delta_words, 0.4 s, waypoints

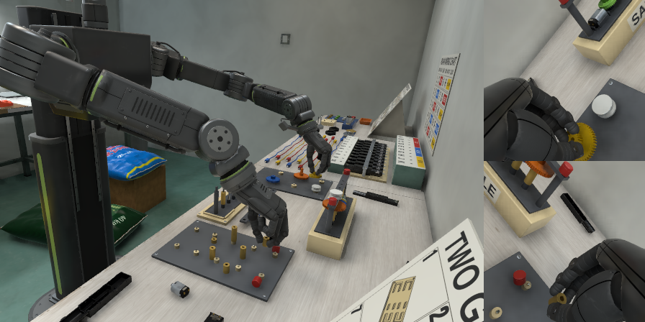R 61 317 496, 0 100 0, 98 0 -21, 5, tips 12 30 104, 20 48 105, 5 49 105, -9 34 51, -18 33 47. L 242 323 887, 0 100 0, -76 0 65, 5, tips 14 -30 105, 20 -49 105, 6 -46 105, -8 -34 50, -18 -34 45. Base. Camera 377, 2 33 95, 100 -6 0

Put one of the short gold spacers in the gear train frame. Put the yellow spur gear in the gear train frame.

R left 35 up 45 away 78 ccw 7 tipleft 1 close 5t499505499i500497499m500498499r500501499l500501498 L left 50 up 37 near 6 cw 6 close 5t500493498i500502499m500503499r500500500l500500500 B500500500
